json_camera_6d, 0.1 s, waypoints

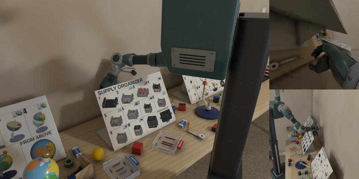R -156 48 1182, -34 74 58, -18 55 -81, 30, tips 15 24 125, 24 69 125, 6 69 126, -10 40 66, -22 39 60. Base. Camera 709, -2 -90 -44
{"arm": {"position": [-0.156, 0.048, 1.182], "rotation": [0.924, 0.379, 0.050, -0.183, 0.552, -0.814], "gripper": 0.030, "thumb": [0.015, 0.024, 0.125], "index": [0.024, 0.069, 0.125], "middle": [0.006, 0.069, 0.126], "ring": [-0.010, 0.040, 0.066], "little": [-0.022, 0.039, 0.060]}, "base": [0.000, 0.000, 0.000]}

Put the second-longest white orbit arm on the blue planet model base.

{"arm": {"position": [-0.165, 0.060, 1.182], "rotation": [0.925, 0.368, 0.095, -0.140, 0.562, -0.815], "gripper": 0.030, "thumb": [0.015, 0.024, 0.125], "index": [0.023, 0.068, 0.125], "middle": [0.006, 0.069, 0.126], "ring": [-0.010, 0.040, 0.066], "little": [-0.021, 0.039, 0.060]}, "base": [0.000, 0.000, 0.000]}
